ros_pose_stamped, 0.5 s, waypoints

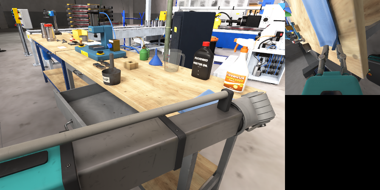R 13 -807 939, 70 -30 -64, -59 25 -76, 18. Camera -212 -296 1277, 68 -58 -45, -64 -77 2
pose: {position: {x: 0.0133, y: -0.8072, z: 0.9386}, orientation: {x: -0.500, y: 0.756, z: -0.353, w: 0.230}}
gripper: {position: 0.0184}

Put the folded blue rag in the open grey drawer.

pose: {position: {x: -0.0180, y: -0.7940, z: 0.9485}, orientation: {x: -0.493, y: 0.746, z: -0.376, w: 0.245}}
gripper: {position: 0.0237}
